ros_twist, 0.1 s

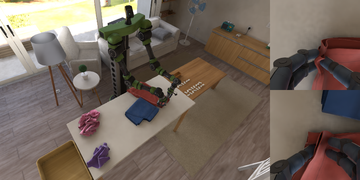R 642 -81 802, 1 7 -100, -91 -41 -4, 16, tips 0 -6 146, 12 30 146, -12 26 147. L 634 64 818, 0 0 -100, -12 -99 0, 0, tips 0 16 143, 12 -2 146, -12 0 146. Base. Camera 1020 -1048 2140, -42 51 -75, 73 68 5

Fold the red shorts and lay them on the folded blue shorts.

right_twist: {linear: {x: 0.000, y: 0.000, z: 0.000}, angular: {x: 0.00, y: 0.00, z: 0.00}}
right_gripper: {position: 0.010}
right_thumb: {thumb_x: 0.000, thumb_y: 0.055, thumb_z: -0.029}
right_index: {index_x: 0.000, index_y: -0.048, index_z: -0.010}
right_middle: {middle_x: 0.000, middle_y: -0.053, middle_z: -0.014}
left_twist: {linear: {x: 0.000, y: 0.000, z: 0.000}, angular: {x: 0.00, y: 0.00, z: 0.00}}
left_gripper: {position: 0.000}
left_thumb: {thumb_x: 0.000, thumb_y: 0.000, thumb_z: 0.000}
left_index: {index_x: 0.000, index_y: 0.000, index_z: 0.000}
left_middle: {middle_x: 0.000, middle_y: 0.000, middle_z: 0.000}
cmd_vel: {linear: {x: 0.000, y: 0.000}, angular: {z: 0.00}}
